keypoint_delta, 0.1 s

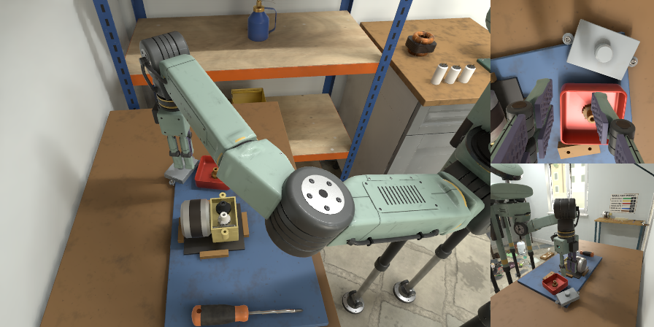R -137 515 513, 1 100 0, 11 0 99, 36. Camera 632, 0 73 69, 100 0 0

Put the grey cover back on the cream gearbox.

R483509528482499504513499496
